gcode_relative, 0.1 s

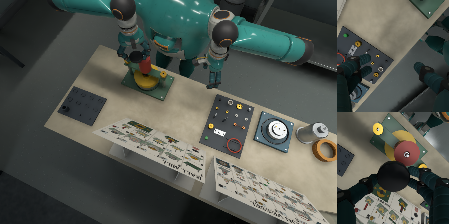R 375 -33 272, 0 0 -100, -67 75 0, 47, tips 0 -32 145, 12 33 146, -12 31 147. L 324 265 243, 0 0 -100, -83 -56 0, 73, tips 0 46 145, 12 -45 146, -12 -45 146. Base. Camera 756 271 917, -31 -13 -94, -39 92 0

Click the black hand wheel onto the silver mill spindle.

T1 G91 G1 X-1.2 Y7.2 Z-0.6 A0.0 B0.0 C0.0 S32.6
T2 G91 G1 X0.0 Y0.0 Z0.0 A0.0 B0.0 C0.0 S73.8
